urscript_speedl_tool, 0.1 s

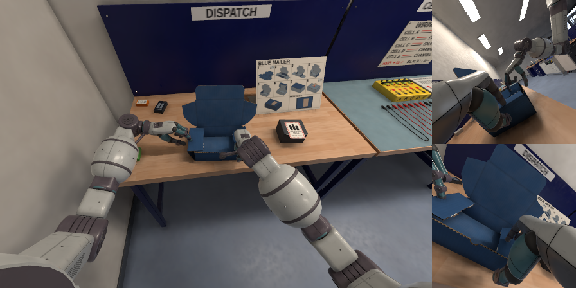R 105 629 511, 1 97 23, 3 -23 97, 53, tips 21 10 153, 20 111 154, 9 54 93. L -145 620 556, 67 75 3, -74 67 -3, 10, tips 22 -37 153, 23 -81 155, 8 -54 93. Base. Camera 695, 0 76 65, 100 0 0

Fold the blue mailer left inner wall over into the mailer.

speedl(in_tool([-0.039, -0.001, -0.002, -0.04, 0.17, -0.70]), a=5) # right
rq_move(145) # right
set_thumb([0.000, 0.000, 0.000]) # right
set_index([0.000, -0.015, -0.008]) # right
set_middle([0.000, 0.000, 0.000]) # right
speedl(in_tool([0.000, 0.000, 0.000, 0.00, 0.00, 0.00]), a=5) # left
rq_move(255) # left
set_thumb([0.000, 0.000, 0.000]) # left
set_index([0.000, 0.000, 0.000]) # left
set_middle([0.000, 0.000, 0.000]) # left
set_base([0.000, 0.000, 0.00])
